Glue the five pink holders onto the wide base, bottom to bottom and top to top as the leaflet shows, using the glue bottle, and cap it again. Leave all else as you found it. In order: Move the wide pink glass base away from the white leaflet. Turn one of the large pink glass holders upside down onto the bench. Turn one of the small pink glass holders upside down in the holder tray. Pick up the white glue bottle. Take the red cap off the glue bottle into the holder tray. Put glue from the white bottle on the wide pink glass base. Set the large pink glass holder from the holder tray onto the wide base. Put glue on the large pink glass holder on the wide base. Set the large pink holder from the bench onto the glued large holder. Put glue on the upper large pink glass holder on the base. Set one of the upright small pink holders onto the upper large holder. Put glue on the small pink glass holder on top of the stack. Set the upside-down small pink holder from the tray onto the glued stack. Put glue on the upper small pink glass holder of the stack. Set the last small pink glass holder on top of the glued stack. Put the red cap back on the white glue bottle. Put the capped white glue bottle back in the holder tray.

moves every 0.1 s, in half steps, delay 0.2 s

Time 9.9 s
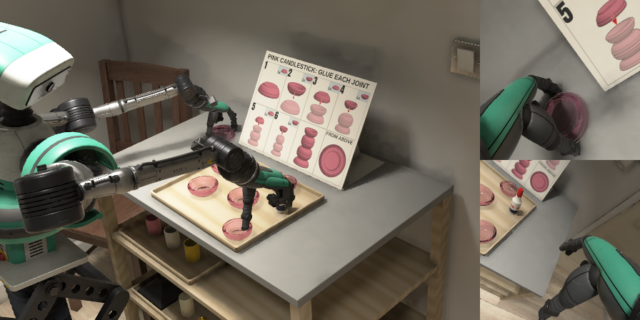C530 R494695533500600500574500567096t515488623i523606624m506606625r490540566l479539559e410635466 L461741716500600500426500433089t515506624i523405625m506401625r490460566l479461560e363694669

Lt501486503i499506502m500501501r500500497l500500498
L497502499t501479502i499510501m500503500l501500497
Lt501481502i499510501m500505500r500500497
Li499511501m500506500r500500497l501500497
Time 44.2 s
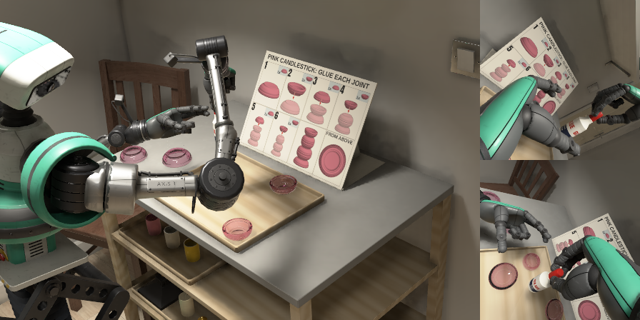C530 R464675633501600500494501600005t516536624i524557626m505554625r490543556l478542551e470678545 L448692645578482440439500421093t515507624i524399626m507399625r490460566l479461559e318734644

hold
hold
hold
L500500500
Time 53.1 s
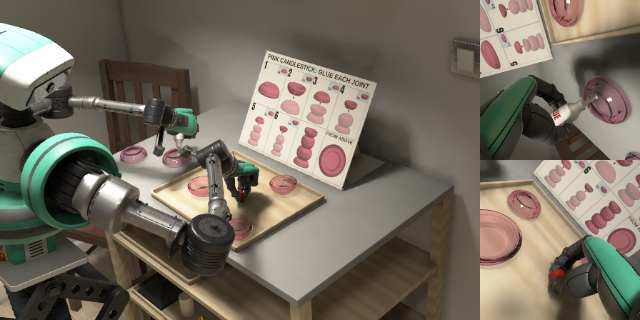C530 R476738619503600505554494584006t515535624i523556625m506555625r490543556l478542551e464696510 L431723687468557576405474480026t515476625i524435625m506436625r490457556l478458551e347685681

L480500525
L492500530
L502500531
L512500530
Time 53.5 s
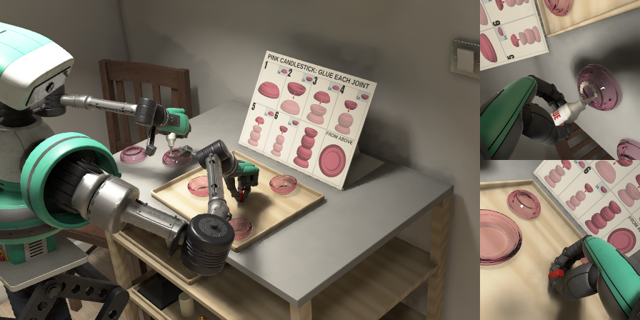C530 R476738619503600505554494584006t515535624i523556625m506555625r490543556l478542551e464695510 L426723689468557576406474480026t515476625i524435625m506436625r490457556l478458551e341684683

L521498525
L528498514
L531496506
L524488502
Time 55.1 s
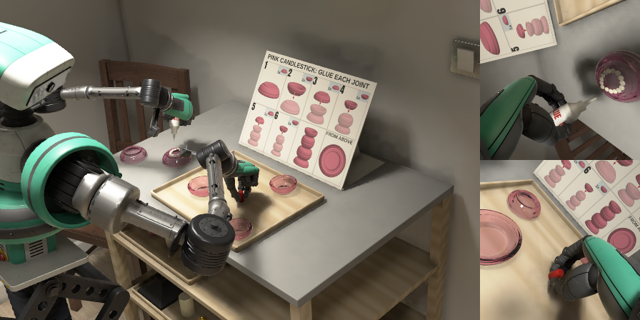C530 R477738618503600505554494584009t516533624i524558626m506556625r490543556l478542551e464695510 L427717698467563570406470483026t515476624i524435625m507436625r490457556l478458551e339681684

R500494500t500490500i500513499m500515500r500499502 L412504531457500508500
R500490500t500485500i500516499m500517500r500498506l501498505 L440502524469498506500
R501482497t500483500i500517500m500517500r500499504l500499504 L468500513483498503500
R495472498t500482500i500517500m500516500l501499506
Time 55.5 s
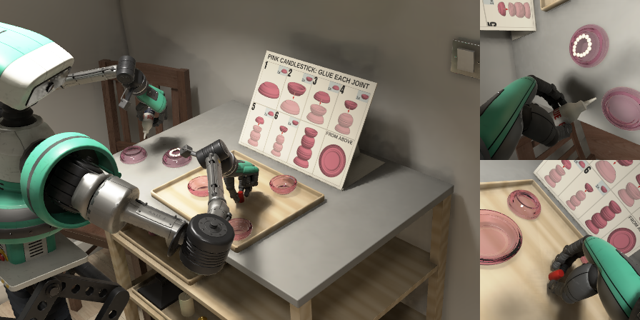C530 R476737618503600505554494584027t515525624i524567625m506568625r490542557l478541552e464695510 L404718706462582543408460496026t515476624i524435625m507436625r490457556l478458551e317677685

R478460510500494500500t500482500i500517500m500517500r500498503 L499500498498500501500
R459454525498488501500t500482500i500516500m500518500r500498503l501499503
R439460539497482502500t500483499i500517500m500518500r500499503 L500500500
R423472548495478503500t500488498m500514500l500500501
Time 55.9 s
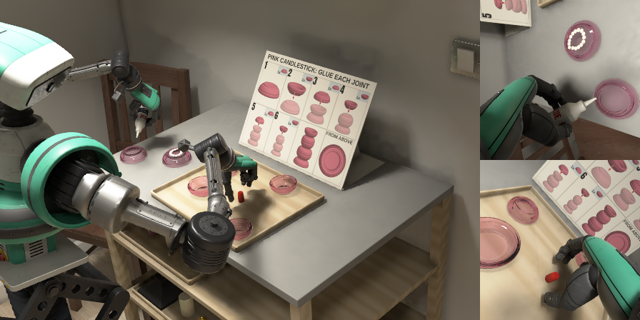C530 R475732619503600505553494585065t515506625i524586625m506586625r490540562l479539558e464694511 L401718707461584538409459498026t515476624i524435625m507436625r490457556l478458551e316677685

R419480552495476503500i500506499r500501501
R423482550495476503500t500497499i500503499r500501501
R439486539497482502500r500501501e504502555
R457492526498488501500
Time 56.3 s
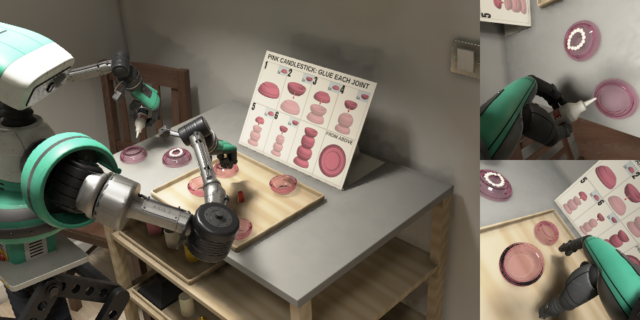C530 R460726628501600502540498592096t515489623i524603625m506605625r490539565l479539559e466697523 L401719707461584538409459498026t515476624i524435625m507436625r490457556l478458551e316677685

R479496512r500500501
hold
hold
hold
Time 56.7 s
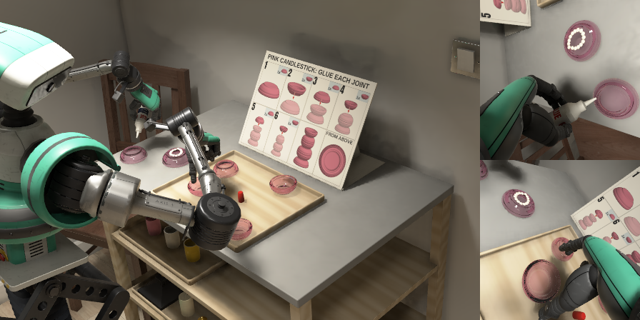C530 R451724634500600500531500595096t515487623i524605625m506606625r490540566l479539559e466697531 L401719707461584538409459498026t515476624i524435625m507436625r490457556l478458551e316677685

hold
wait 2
Lt503481495m499509497
hold
hold
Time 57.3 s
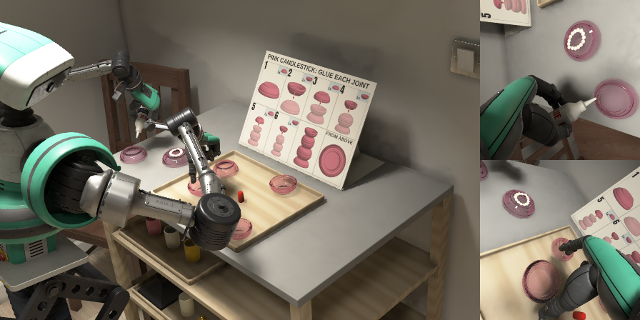C530 R451724634500600500531500595096t515487623i524605625m506606625r490540566l479539559e466697531 L401719707461584538409459498026t515476624i524435625m507436625r490457556l478458551e316677685

hold
hold
R499518498
R496538497
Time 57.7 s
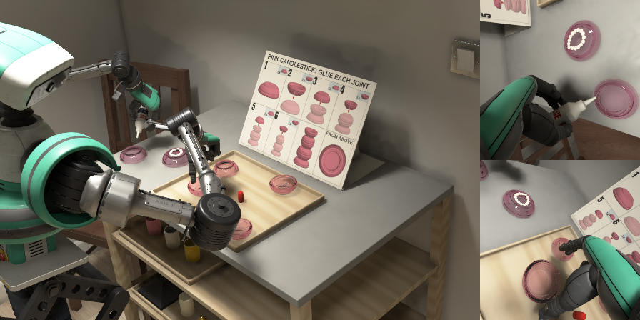C530 R451724634500600500531500595096t515487623i524605625m506606625r490540566l479539559e466697531 L401719707461584538409459498026t515476624i524435625m506436625r490457556l478458551e316677685

R496558497
R497560499
R499546498
R499522498
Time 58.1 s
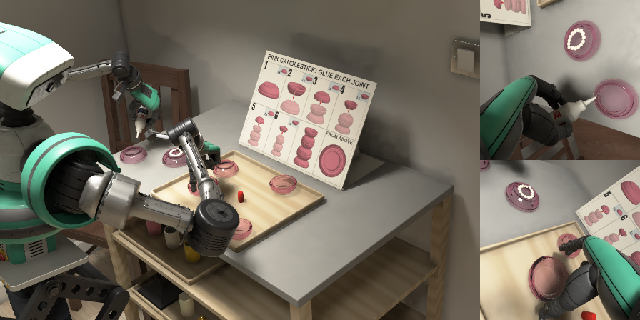C530 R450732634500600500531500595096t515487623i524605625m506606625r490540566l479539559e465700530 L401719707461584538409459498026t515476624i524435625m506436625r490457556l478458551e316677685

hold
hold
hold
hold
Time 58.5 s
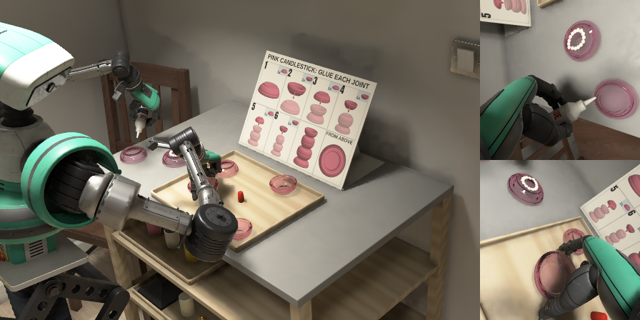C530 R450737634500600500531500595096t515487623i524605625m506606625r490540566l479539559e464702528 L401719707461584538409459498026t515476624i524435625m506436625r490457556l478458551e316677685

hold
hold
Lt501480495
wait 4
R500500500t500511502i500494501m500495500 L485490513
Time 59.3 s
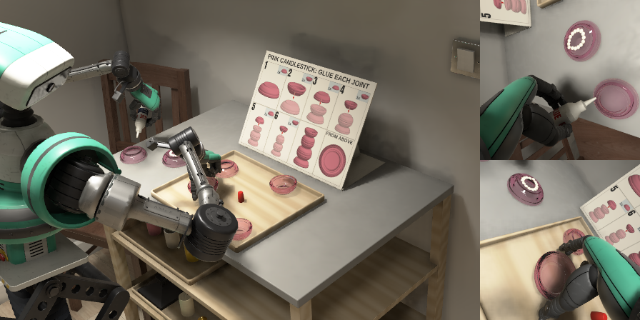C530 R450737634500600500531500595096t515487623i524605625m506606625r490540566l479539559e464702528 L401719707461584538409459498026t515476624i524435625m506436625r490457556l478458551e316677685

R500502500t500516502i500489501m500489500 L470486528
Rt500516501i500489500m500488500 L456494541
Rt500510500m500488500 L453510543
Rt500501500i500504500m500500501 L467510530
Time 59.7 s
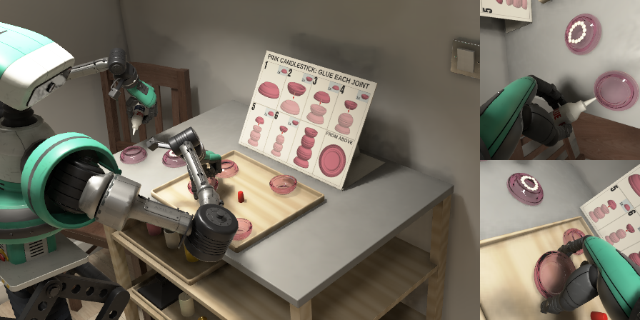C530 R450737634500600500531500595083t515499625i524596627m506598625r490540566l479539559e464702528 L398717710461584538409459498026t515476624i524435625m506436625r490457556l478458551e313677685

Rt500508501i499501501m500499500r500500498l500500498
Rt500515501i499495502m500495500r500500497
Rt500516501m500492499l501500497
Rt501517500i500491501m500489499r500500497
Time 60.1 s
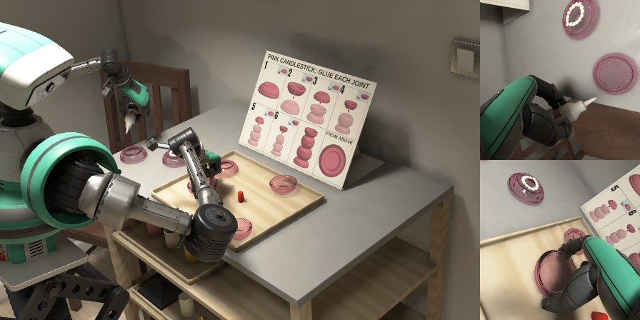C530 R450737634500600500531500595080t515502625i523598626m506596626r490540565l479539558e464702528 L392719716461584538409459498026t515476624i524435625m506436625r490457556l478458551e308676684

Rr500500497l501501498
Rr500500497l500500498
R500494500r500500497l500500498
R500484500
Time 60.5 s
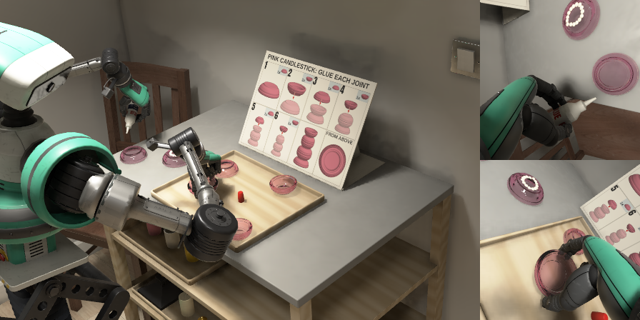C530 R450737634500600500531500595078t515503625i524596626m506595625r490540561l479540555e464702528 L392719716461584538409459498026t515476624i524435625m506436625r490457556l478458551e308676684

R498474505500498500500t500517500i499493501m500491500r500501497l500501498
R488464523500492500500
R477458545500486500500
R466466570500480500500r499501499l500501498 L498500501
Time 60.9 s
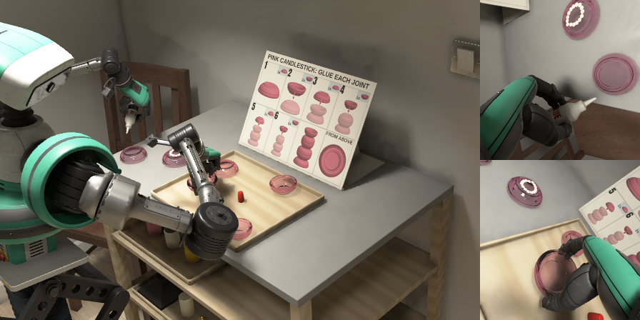C530 R449733636500600500529500596078t515503625i524596626m506595625r491541558l479540553e465701531 L392719715461584538409459498026t515476624i524435625m506436625r490457556l478458551e308676684

R457482586500474500500
R453490593500470500500e484492594
R453492595502470499500r500501499e478486592
R454490597502470499500
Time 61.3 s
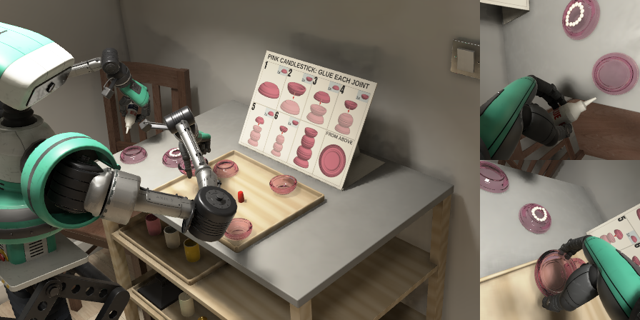C530 R441728652500600499512501599078t515503625i524596626m506595625r490541557l478541551e463700549 L392719716461584538409459498026t515476624i524435625m506436625r490457556l478458551e308676684

R454490597502472499500
R455488596503472501500
R458486592503472501500
R466488574502478499500
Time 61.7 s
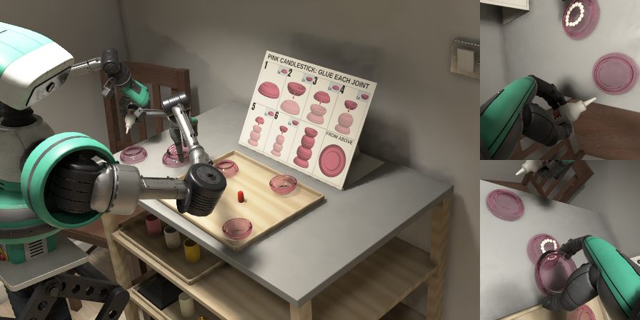C530 R433727670500600499493501600078t515503625i524596626m506595625r490542556l478541551e458697564 L392719716461584538409459498026t515476624i524435625m506436625r490457556l478458551e308676684

R476492550502486499500
R488496523
R497498506503498501500
hold
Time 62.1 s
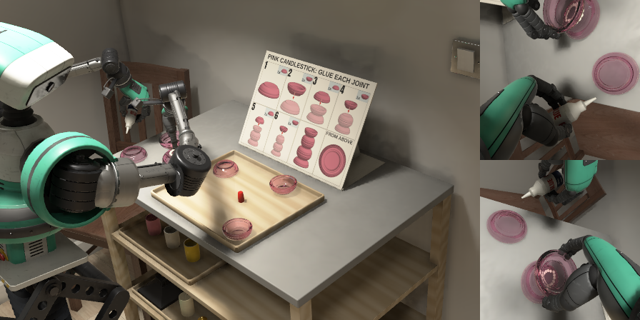C530 R426725684500600499479501598078t515503625i524596626m506595625r490542556l478541551e448692580 L392719716461584538409459498026t515476624i524435625m506436625r490457556l478458551e308676684

hold
hold
R500498500
R501502497
R503512496
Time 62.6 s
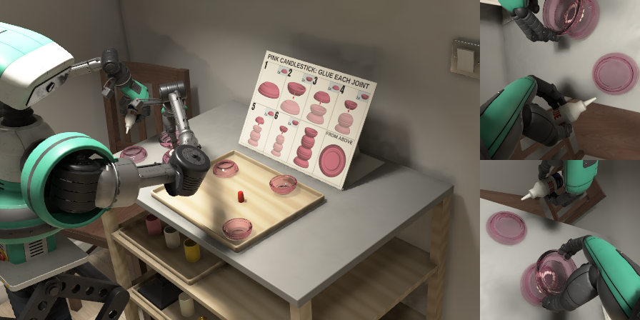C530 R427725684500600500479500598078t515503625i524596626m506595625r490542556l478541551e448693579 L392719716461584538409459498026t515476624i524435625m506436625r490457556l478458551e308676684

R502522495
R502526495
R502522495
R501516497
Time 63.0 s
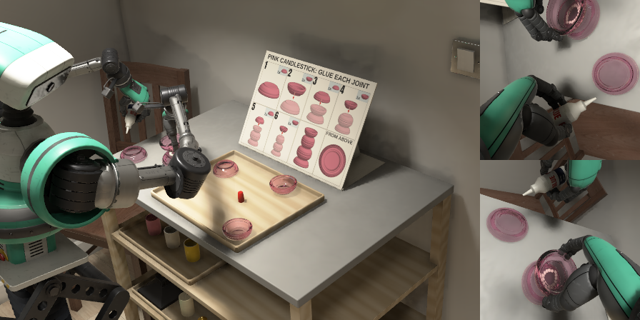C530 R427728683500600500479500598078t515503625i524596626m506595625r490542556l478541551e448694579 L392719716461584538409459498026t515476624i524435625m506436625r490457556l478458551e308676684

R502506499501500502500
hold
R502500499500500500500
R500500500
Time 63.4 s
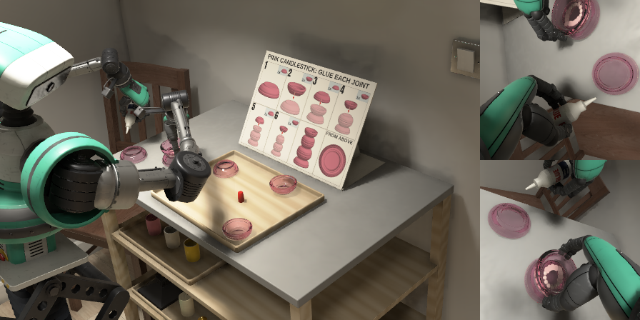C530 R427731683499600500479500598078t515503625i524596626m506595625r490542556l478541551e448696578 L392719716461584538409459498026t515476624i524435625m506436625r490457556l478458551e308676684

hold
Rt500508500i500497500m500495500
Rt500501500i500500501m500500501
R502498499t500499500i500501500m500501500
Rt500499500i500501500m500502500
Rt500498500i500501500m500502499
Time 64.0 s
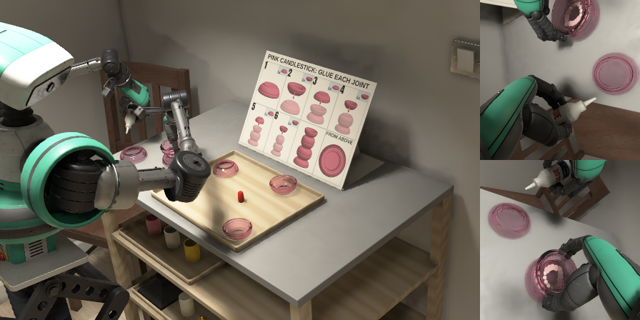C530 R427731683499600500479500598080t515502624i524598626m506596626r490542556l478541551e448696578 L392719716461584538409459498026t515476624i524435625m506436625r490457556l478458551e308676684

Rt500498500i500502500m500503500
R500496500t500489499i500506499m500508500r500500503l500500502
R500492500t500489499m500508500r500499504l500499503
R500484500t500491499i500504499r500497505l501498506
R499472498r500499506
R508460486l500500503
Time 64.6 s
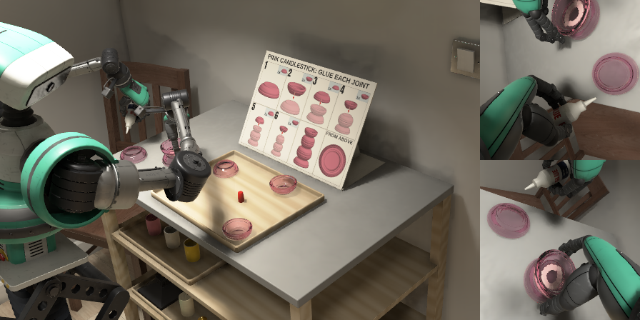C530 R428731683499600500479500598096t515491624i524604625m506604626r490542559l478541553e448696578 L392719716461584538409459498026t515476624i524435625m506436625r490457556l478458551e308676684

R526452465r500501503l500500502e534482474
R545456441r500500502l500500502 L510496494504502500500
R559468421 L529490486511506499500
R567478412i500501500 L554482474520510495500
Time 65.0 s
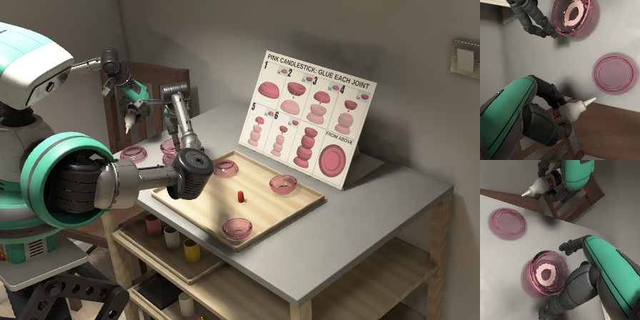C530 R431722678500600500479499598096t515488623i524605625m506606625r490541565l478540558e454693573 L392719716461584538409459498026t515476624i524435625m506436625r490457556l478458551e308676684

R570484408 L577474461532514491500
R570486408 L591468454540518489500t503481495i498511496e555500508
R570484408 L596466451542520488500
R561484417 L596468451542520488500
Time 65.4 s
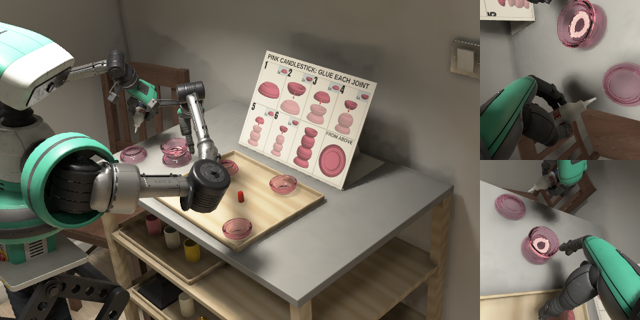C530 R443718663500600501479499598096t515488623i524605625m506606625r490540566l479539559e462694559 L402716712467579552407462498026t515476624i524435625m506436625r490457556l478458551e314677685

R549488436 L595472453542520488500
R530494460 L594480459540520489500
L589494462536518491500
R503498496 L567512472526512492500
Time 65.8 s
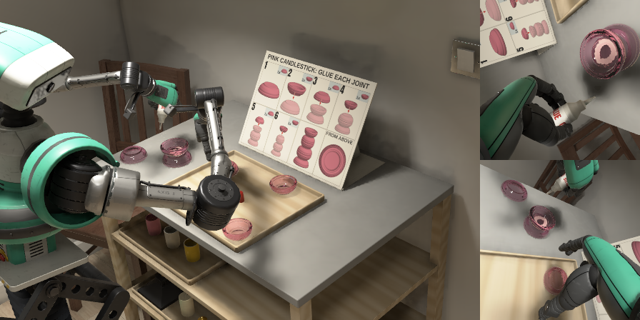C530 R455715646500600501479499598096t515488623i524604625m506606625r490540566l479539559e467694543 L423708702482562577405470501026t516476624i523435625m506436625r490457556l478458551e328678686

L533524486
L506524499504502500500
hold
L497502499500502500500t501480495i499511497m500508497
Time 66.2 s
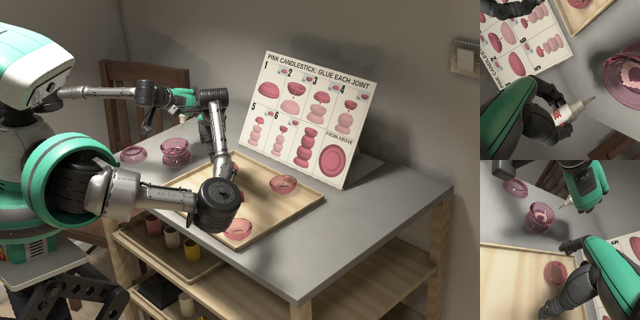C530 R457715644499600500479500598096t515488623i524604625m506606625r490540566l479539559e467694541 L437709697491547588404474504026t516476624i523435625m506436625r490457556l478458551e339682684

Le497492502
L500500500
hold
hold
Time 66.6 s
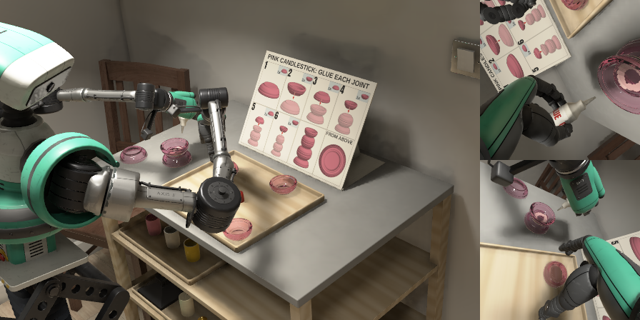C530 R457714644499600500479500598096t515488623i524604625m506606625r490540566l479539559e467694542 L437711697492547588404474505026t515476624i523435625m507436625r490457556l478458551e339681684

hold
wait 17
L498510497
L497518495
L498520497
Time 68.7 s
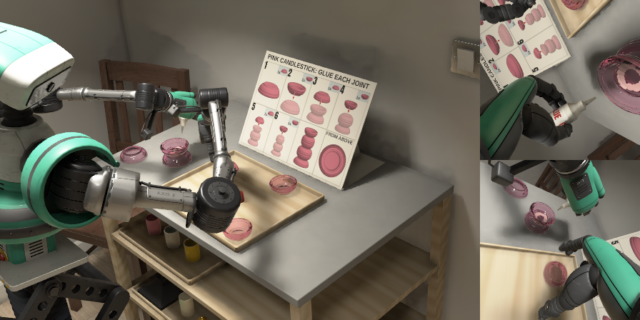C530 R457715644499600500479500598096t515488623i524604625m506606625r490540566l479539559e467694542 L437711697492547588404474505026t515476624i524435625m507436625r490457556l478458551e339681684

L501514497
L508508493t500481495
L514502485
L520500475
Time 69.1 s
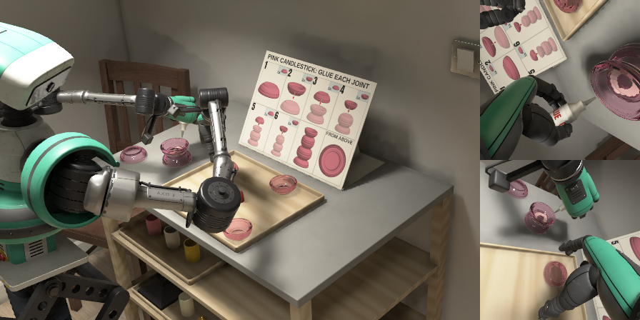C530 R457715644499600500479500598096t515488623i524604625m506606625r490540566l479539559e467694542 L437715696492547588404474505026t515476624i524435625m507436625r490457556l478458551e339683683

L521500468
L514498464
L506498462
L497498463
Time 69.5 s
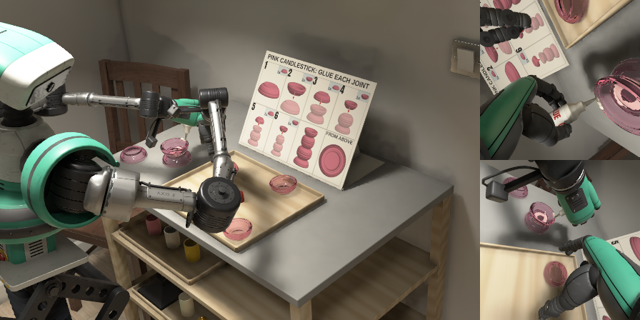C530 R457715644499600500479500598096t515488623i524604625m506606625r490540566l479539559e467694542 L441715692492547588404474505026t514476624i523435625m507436625r490457556l478458551e344684682

L490500466
L485498469
L479498471t503481495i499510497
L474498474e493496504
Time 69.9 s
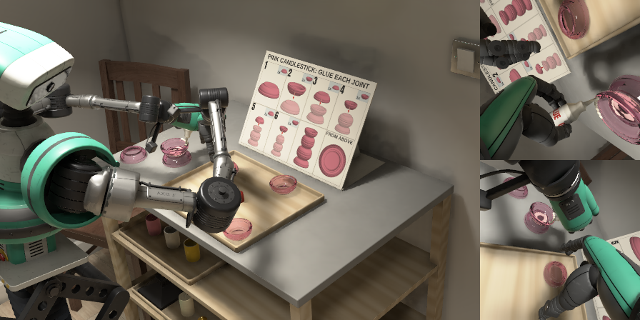C530 R457715644499600500479500598096t515488623i524604625m506606625r490540566l479539559e467694542 L441715684492547588404474505026t514476624i523435625m507436625r490457556l478458551e346685681

L470500480
L467500486
L466500492
L463500500
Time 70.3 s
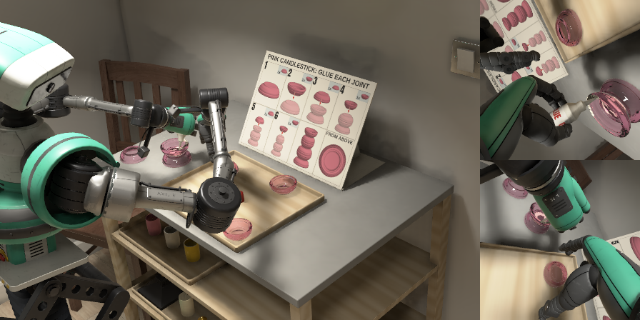C530 R457715644499600500479500598096t515488623i524604625m506606625r490540566l479539559e467694542 L436715679492547588404474505026t515476624i524435625m507436625r490457556l478458551e344685682

L464498506
L468498513
L471500518
L474500524
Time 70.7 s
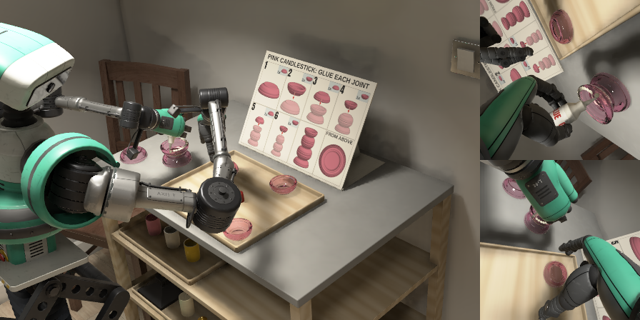C530 R457714644499600500479500598096t515488623i524604625m506606625r490540566l479539559e467694542 L427715679492547588404474505026t515476624i524435625m507436625r490457556l478458551e336685683

L478498526
L484498529
L491500533
L497500536
